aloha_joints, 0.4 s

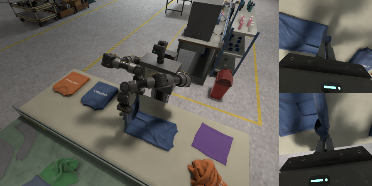R joints 121 9 -92 129 -72 25 28, 350 -56 1047, 0 0 -100, 10 -100 0, 8. L joints 122 -15 -124 63 -65 46 -5, 569 -44 1046, 0 0 -100, 9 -100 0, 6. Torso joints 697. Base. Camera 1116 380 2016, -61 -34 -72, -50 87 2
[2.122, -0.267, -2.160, 1.101, -1.135, 0.794, -0.093, 0.06, 2.117, 0.164, -1.607, 2.256, -1.251, 0.445, 0.489, 0.07, 0.697, 0.000, 0.000, 0.000]

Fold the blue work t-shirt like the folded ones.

[2.123, -0.272, -2.161, 1.094, -1.135, 0.798, -0.094, 0.05, 2.117, 0.166, -1.607, 2.256, -1.252, 0.446, 0.488, 0.07, 0.697, 0.000, 0.000, 0.000]
